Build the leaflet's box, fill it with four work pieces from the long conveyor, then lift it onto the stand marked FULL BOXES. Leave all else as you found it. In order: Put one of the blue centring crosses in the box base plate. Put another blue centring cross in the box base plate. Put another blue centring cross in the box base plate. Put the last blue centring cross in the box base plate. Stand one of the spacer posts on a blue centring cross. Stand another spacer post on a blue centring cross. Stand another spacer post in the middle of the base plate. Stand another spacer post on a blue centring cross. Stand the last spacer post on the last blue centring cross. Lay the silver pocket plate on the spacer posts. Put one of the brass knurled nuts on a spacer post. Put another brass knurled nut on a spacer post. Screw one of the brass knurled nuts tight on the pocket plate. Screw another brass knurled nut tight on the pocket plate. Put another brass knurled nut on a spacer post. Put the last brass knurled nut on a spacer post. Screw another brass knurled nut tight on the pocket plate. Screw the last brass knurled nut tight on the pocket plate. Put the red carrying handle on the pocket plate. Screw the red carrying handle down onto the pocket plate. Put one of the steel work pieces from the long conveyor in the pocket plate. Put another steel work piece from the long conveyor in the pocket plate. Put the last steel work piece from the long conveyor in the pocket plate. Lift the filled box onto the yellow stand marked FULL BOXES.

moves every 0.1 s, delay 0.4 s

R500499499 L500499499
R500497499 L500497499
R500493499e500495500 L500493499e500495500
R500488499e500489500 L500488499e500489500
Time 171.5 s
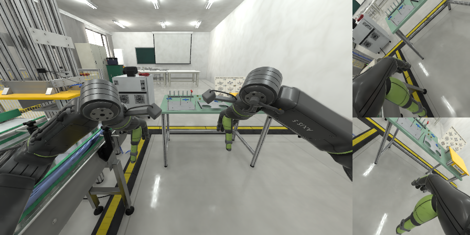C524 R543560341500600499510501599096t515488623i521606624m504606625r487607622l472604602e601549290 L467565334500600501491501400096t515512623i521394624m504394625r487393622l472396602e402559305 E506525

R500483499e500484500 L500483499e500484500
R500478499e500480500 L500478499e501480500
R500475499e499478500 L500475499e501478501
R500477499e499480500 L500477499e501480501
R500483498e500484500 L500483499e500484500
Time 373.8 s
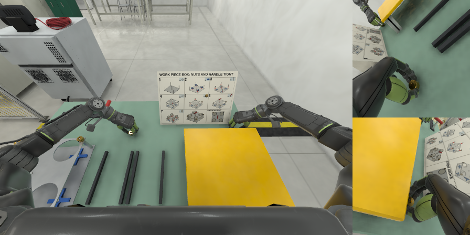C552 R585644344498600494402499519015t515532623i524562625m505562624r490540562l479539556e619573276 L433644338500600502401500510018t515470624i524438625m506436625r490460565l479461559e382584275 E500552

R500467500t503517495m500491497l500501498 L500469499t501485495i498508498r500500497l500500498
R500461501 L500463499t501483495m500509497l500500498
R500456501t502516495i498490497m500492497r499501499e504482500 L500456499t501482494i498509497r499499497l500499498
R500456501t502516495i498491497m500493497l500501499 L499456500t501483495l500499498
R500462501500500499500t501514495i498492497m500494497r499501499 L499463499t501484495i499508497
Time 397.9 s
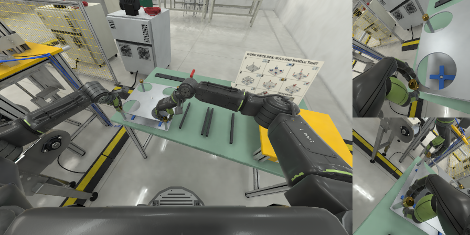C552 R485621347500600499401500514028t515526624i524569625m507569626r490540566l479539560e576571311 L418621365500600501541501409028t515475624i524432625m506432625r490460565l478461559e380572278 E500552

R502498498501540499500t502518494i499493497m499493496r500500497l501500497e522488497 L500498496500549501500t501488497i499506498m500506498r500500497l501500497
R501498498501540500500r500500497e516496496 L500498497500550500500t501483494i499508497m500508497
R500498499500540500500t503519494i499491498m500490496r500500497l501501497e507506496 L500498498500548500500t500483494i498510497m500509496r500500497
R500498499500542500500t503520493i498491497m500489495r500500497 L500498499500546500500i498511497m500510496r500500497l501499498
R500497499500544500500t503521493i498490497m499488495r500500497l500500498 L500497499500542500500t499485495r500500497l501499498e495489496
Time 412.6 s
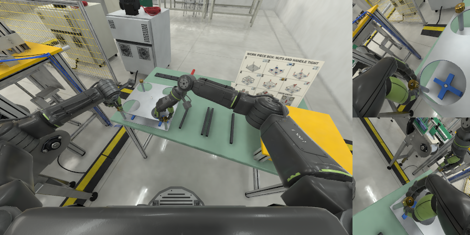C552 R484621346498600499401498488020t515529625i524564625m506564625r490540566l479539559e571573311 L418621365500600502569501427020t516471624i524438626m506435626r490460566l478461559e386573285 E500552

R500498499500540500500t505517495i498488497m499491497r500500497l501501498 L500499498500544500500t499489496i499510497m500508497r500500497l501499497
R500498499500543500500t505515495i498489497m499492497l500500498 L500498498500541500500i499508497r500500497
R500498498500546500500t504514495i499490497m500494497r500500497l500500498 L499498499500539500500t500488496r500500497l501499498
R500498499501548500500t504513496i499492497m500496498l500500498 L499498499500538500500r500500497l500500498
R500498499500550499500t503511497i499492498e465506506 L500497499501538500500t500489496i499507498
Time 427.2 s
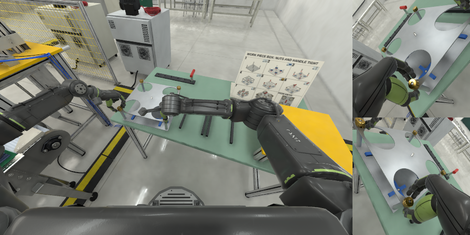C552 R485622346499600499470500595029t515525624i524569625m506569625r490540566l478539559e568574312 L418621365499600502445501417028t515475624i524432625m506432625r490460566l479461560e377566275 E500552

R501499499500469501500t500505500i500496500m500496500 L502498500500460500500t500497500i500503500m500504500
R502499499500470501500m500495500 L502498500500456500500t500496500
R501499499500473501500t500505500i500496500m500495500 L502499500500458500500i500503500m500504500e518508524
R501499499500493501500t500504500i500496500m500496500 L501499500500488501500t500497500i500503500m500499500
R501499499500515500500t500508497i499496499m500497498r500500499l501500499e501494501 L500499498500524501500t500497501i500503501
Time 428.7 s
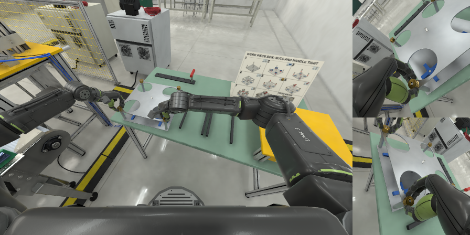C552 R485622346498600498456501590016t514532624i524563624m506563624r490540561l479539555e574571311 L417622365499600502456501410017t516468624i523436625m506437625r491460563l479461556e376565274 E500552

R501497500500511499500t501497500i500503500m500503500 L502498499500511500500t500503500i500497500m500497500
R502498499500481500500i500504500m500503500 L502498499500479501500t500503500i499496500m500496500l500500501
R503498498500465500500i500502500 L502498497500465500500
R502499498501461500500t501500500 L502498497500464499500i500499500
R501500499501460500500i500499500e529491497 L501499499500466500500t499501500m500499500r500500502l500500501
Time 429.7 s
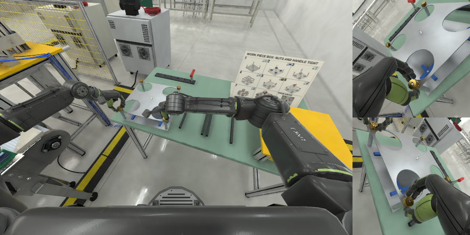C552 R485622346499600500457500590024t514528624i524566624m506567625r490540560l479539555e571571312 L418621365499600501456501410026t516473624i523433625m507433625r491460563l479461557e376565275 E500552

R502499499500470501500t501506500i500496500 L502498500500456500500e514507520
R501499499500473501500i500495500m500495500 L502499500500459500500t500496500i500504500m500505500
R501499499500492501500t500504499i499498500m500498499 L501499499500489501500t500496500i500504500m499500500
R501499498500515500500t501510497i499495499m500496498r500501498l500500498 L500500498500523501500t501495499i500502500m500503499
R501498498500527499500t501516495i499493498m500494497r500500497 L499499497500540501500t502485495i499506498m500507497r500500498l500500498
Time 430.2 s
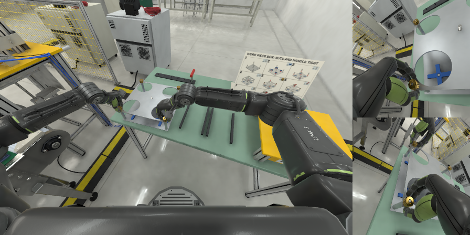C552 R485622346499600499409499542021t515529625i524565625m506565626r490540566l479539559e578567311 L418621365500600502532501405023t515472624i523435625m507434625r490460566l479461559e379567279 E500552

R500498499500530500500t502514495l500500497 L500499498500543500500t502477491i499509496m500511495r500500497l501500497e488490484
R500499499500533500500t504513496m500492497r500500497l501500497e492503502 L500499499500540500500t500480492
R500498500500535500500r500500497 L501498499500537500500t499481494i499510497m499512496r499500497l501499497
R500498500500537500500t506513497r500500497l501501498 L501497500500534500500t499481493i498510497r499500497
R501498500500539500500r499500497l500500498e475505505 L500497500501533500500l500500498
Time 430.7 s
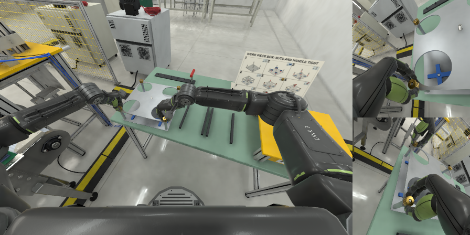C552 R485622346499600499417500556017t513532624i524564625m506564625r491540564l479539558e578566311 L418622365499600502508502400017t517468623i523437625m506435625r491460565l479461558e377566277 E500552

R500498499500539500500t507513497i498496499m499494498l500500498 L500498500501533500500t498482494i498508498m500510496r500499497l500500498
R501498500500539499500t506510498i499497499m499496499r500500498l500500498 L500498500500534500500t498486495i499506498m500508497r500500498
R501498500500540499500t502504499i499499499m500498499r501500500l501500500 L500498500500537500500t499495499i500503499m500503499r500499500l500499500
R499498499500538500500t500499500i501500500m501502500r500500502l501500501 L500498500500538500500t500501500i500499500m500499500r500500502l500500501
R499498499500524500500t501497500i501503500m501505500r500500502e475502501 L501498500501526500500t500503500i500497500m500497500
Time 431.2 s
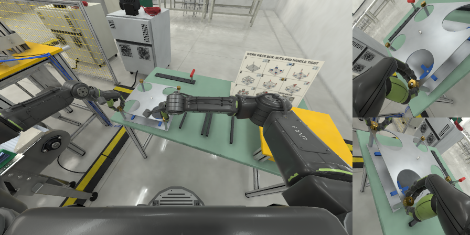C552 R485622346498600499469501595016t512532624i525562625m506563625r490540560l479540554e571569312 L418622365499600502445501417015t517468624i523439625m505437625r490460560l479460554e376564275 E500552

R499499498500509500500t502495500i500505500m500506500l500500501 Lt499503500i500496500m500496500
L501498499500502500500
Li500499500
Rt502499500r500500502l500500502
Rt503499500l500500503
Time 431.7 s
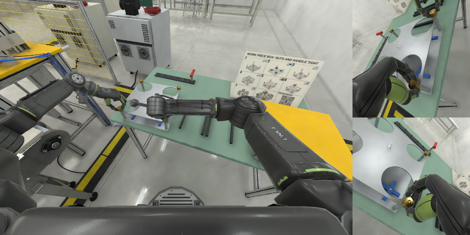C552 R485621346498600500527501596022t509528624i525565625m507565625r491540561l479540554e556573313 L418621365500600502409501459021t518471624i523436625m506435625r490459561l478460554e382567283 E500552

hold
Rr499500502l500500502
Rt501500500l500500502 L501498498
Rr500500502 L501498498500500501500
Rr500500502 Ll501500501
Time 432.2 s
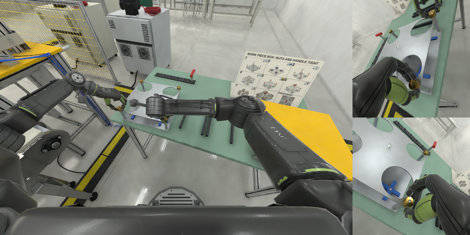C552 R484622346498600500527501596028t513525624i524568625m506568625r491540562l479540557e555573313 L418621365500600502409501459024t517472624i523435625m506432625r490459561l478460554e382568283 E500552

Rl500499501 Lt499502500i500498500r500500502l500500502
Lt498502500m501499500r500501503l500500503
R501499499500492500500 L501499499500493500500r500500504
R501499500500474500500 L502499499500478500500t499501500i500499500r500500502l500500502
R502498500500460500500r500501500 L502499498500467500500r500500502l500500502e486491483
R503498499500455500500 L502498498500465499500
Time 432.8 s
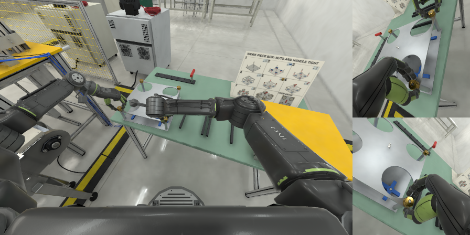C552 R484622346498600499527501596028t515525624i524568625m506568625r490540566l478539560e555573313 L418621365499600502409500459025t517473624i523434625m506432625r490459562l478460556e382567283 E500552

R502499499500455501500e535490496 L502498499500468499500
R501500499500455501500 L501499499500470499500l501501501
R501499499500457501500 L501499499500470499500
R501499499500460501500 L501499499500470499500
R501498500500464501500 L501499499500469500500
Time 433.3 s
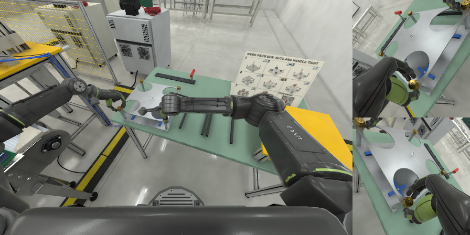C552 R485622346499600498461501592028t515525624i524568625m506568625r490540566l478539560e571569313 L418621365499600501442501419028t515474624i523432625m506431625r490460566l478460559e376564276 E500552

R501498500500466501500 L501499499499466500500
R501498499500467501500t500505500i499496500m500496500 L502499500500464500500t500496500i500503500m500505500
R501498499500467501500 L502499501500460500500
R501499499500480501500i500496500m500496500 L501498500500474500500m500505500
R501500499500505501500t500504500i500496500m500501500 L501499499500506500500t499497501i500503501m499500500
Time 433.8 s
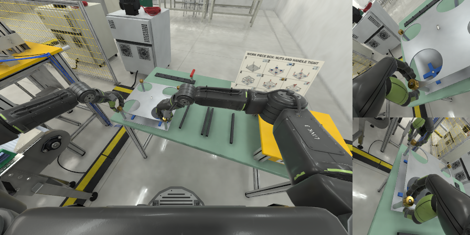C552 R485621346500600499413500549028t515525624i524568625m506568625r490540566l478539560e578565311 L418621364500600501489501401028t515474624i523432625m506431625r490460566l479461560e375563274 E500552

R501499498501524500500t501508498i499497499m500497499r500500499l501500499e506489500 L500499498500531501500t499501501m500499500e491492488
R501498498501531500500t502519494i498492498m500492497r500500497l501500497 L500499497500537501500t499500500i500499500m500501500
R501499499500533500500t503522492i498490497m499489496 L500498499500535500500t501490497i500503498m500506498r500500499l500500499
R501499500500535500500t504520493i499489497m499489496r500500497l501500497 L501498500501533499500t502481494i499508497m500511496r500500497l500500497
R501498501500538500500t506516495i499491497m500491497r500500497l501501497 L502498500501531499500t502481493i499509497m500512495l501500497
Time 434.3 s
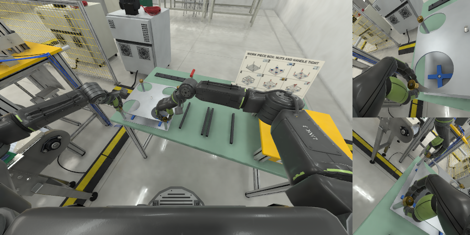C552 R484621346499600499405499532019t514531624i524564625m506565625r490540566l479539560e577565311 L418622365500600501510501401021t515471625i524436626m506435626r490460566l479461560e377564276 E500552

R501498501500542500500t508517495i498491497 L502498499501530500500r500500497
R500498500500544500500r500500497l500500498e473505506 L502498499501530500500t501482494r500500497l501499497
R500498499500545500500t510516495i498493498m499494498l500500498 L502498499500531500500
R500497499500546499500t507509498i499496499m500497499r500500499l500500499 L502498499500533500500t500490497i499504499m500506498r500500499l500500499
R499497499500546499500t502501500i500499500m500501500r500500501l500500501 L502498499500536500500t500499500i500501500m500501500r500500502l500501502
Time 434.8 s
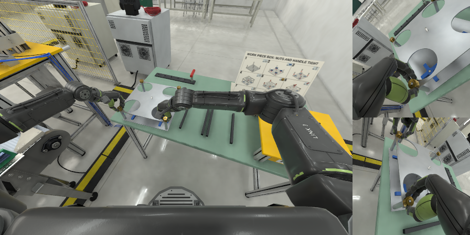C552 R485622346499600499439500580015t510533623i525562625m506562624r490540561l479539555e577565312 L418622365500600501457501410016t516468624i524437624m506437625r490460563l479461557e376563274 E500552

R498497498500537500500t502498500i500502500m501504501e462504502 L502497499501531500500t500502500i500498500m500498500r500500502
R498498498500519500500t503496500i500505500m500507501 L502498499501517500500t500503500i500496500m500496500
R499498498t503496500i500505500m500506500 Li500497500
Ri500503500m500503500
Rt501498500r500500501
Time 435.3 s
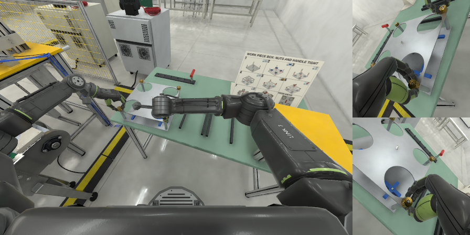C552 R485622346498600499517501598014t506532623i525562625m506560624r490540560l479539554e560570314 L418622365500600501413501451019t516471624i524438624m506437625r490460562l479461556e380566281 E500552

R501500499500492500500t503498501i500501500m500501501r500500502l500500502 L500498499500492501500
R501500499500476500500t504498501r500501503 L500498499500475501500e488492486
R502499499500464500500t504499501r500501503 L500499498500463500500
R502499498500461500500i499501500m500501500r500500502l500500502 L502498497500462500500t500501500i500499501m500499500r500500501l500500501
R501499498500463501500t502505500i499495500m500495500r500499503l500500503 L502498498500464500500t499495500i500503501m500505500r500499503l500500503
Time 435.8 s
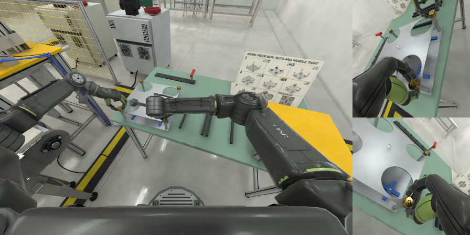C552 R484621346498600499526501597025t510527623i525567625m507567624r491540561l479539555e555569314 L418622365500600502409501458025t516473624i524435624m506433625r490460563l479461557e382567283 E500552

R501499499500464501500i499490500 L502498499500464500500i500503501
R501499499500465501500t501505500i500493500m500495500e521492497 L501499499500464500500i500505500m500505500e500508497
R500499499500474501500t500499500i500501500m500499500 L501499500500473500500t501499500i500501500m500501500
R501499499500488501500t500511497i499496498m499495498r499501499l501500499 L500499500t502488496i499505498m499507497r500500499l500499499
R501499499500506500500t501522493i498490497m499491496r500500497l501500497 L500498499500507500500t503477491i498510496m499512494r500500497l500500497
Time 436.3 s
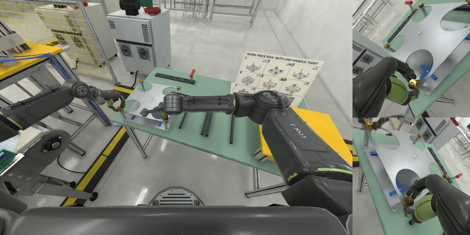C552 R484622346499600499463501593023t515528624i524565625m507565625r491540565l478539559e569567313 L417622365499600501453501412021t515471624i524435625m506435625r491460565l479461559e376563275 E500552

R501499499500524500500t501521493r500500497 L500498499500524500500t504471488i498513495m499514493l501500497
R500499499500535500500i499490497m500491497r500500497l501500497 L499498499500534500500t502480493i499509497m500511495r499500497l501499497
R501499499500538500500m500490496r500500497e472504505 L500498500500537500500t501478492i498511496m500511495r499500497l501499498
R501499500500538500500t506522492i498490497m499488495r500500497l500500498 L500498500500538500500t499476490i498513495m500513494l500500498
R502499500500539499500t509525491i498490496m499485493r500500497l500500498 L500498499500539500500t499474489r500500497l500500498
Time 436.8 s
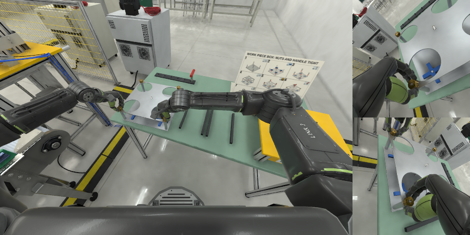C552 R484621346499600499445501583017t514531624i524562625m506563625r490540564l479539558e574565312 L418622365499600501471500404016t516468624i524438625m506436625r491459564l479461558e376565274 E500552

R502498499500539499500t511527489i497490496m499483492r500500497l500500498 L501498499501539500500l500500498
R502498499500525499500t513526490l500501498 L501497499501526500500i497514495r500499497l500499498
R503498499500509499500t514525490m499484493r500501498l500501498 Lt496475490l500499498
R503498498500502500500t516525491
Lr500499499l500499499
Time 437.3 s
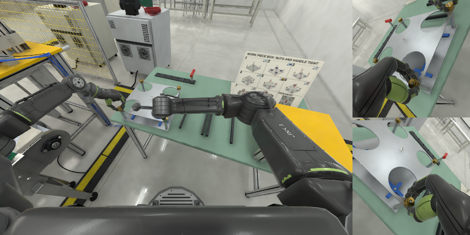C552 R484622346498600499512501599013t508533623i525559624m506564625r491540560l479540554e561569314 L417622365499600501417500445015t519467623i524438625m507437625r490460560l479460554e380567279 E500552

Rt517523491i498492497m499485493r499501499l500501499
Rt518522491 Lt494475490r500499499l500499499
Rt518522492r499501499
R503498499t518521492i497492497m500486494r500502499 L501496499t493475489m499511495r500499499
hold
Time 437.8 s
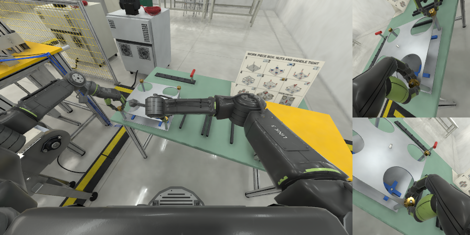C552 R484622346498600499527501596013t507533623i524558624m506564625r491541557l479541552e555570314 L418622365499600502409500458015t520467624i523437625m507438624r490458557l478459552e383568283 E500552

hold
Rt508511497i498495498m500493497 Lt496487496i499507498m500506498
Rt499500500i500499500m499500500r500499500 Lt501500500i500501500m501500500
Rt499498500i500502500m499502500 Lt500502500i500498500m501498500
Rt499496500i500504500m500504500 Lt500504500i500496500m500496500
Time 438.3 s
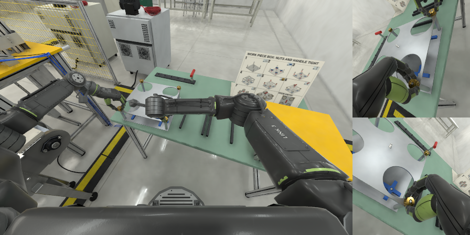C552 R484622346498600499527501596014t512533623i525559625m506564625r490543556l478542551e555570314 L418622365499600501409500458015t519467624i523437625m506438625r490457556l478458551e383568283 E500552

Rt502494500i500508500m500506500r500499502l500499501 Lt499504500i500496500m500496500
Rt503494500i500508500m501503500r500499506l501497503 Li500497500m500497500
Rt504496501i498506501l500498505 Lt498503500i500499500r500501502l500501501
Rt503499501i498502501l500499503 Lt497502500m500499500r500503504l501503503
R500499499500490500500r500500502l500500502 L501499498499491500500t496502500m500499500r500502506l500501504
R501499499500474500500i500499500r500500502l501500502e522491501 L502499498500474500500i500499500r500501504l500501503
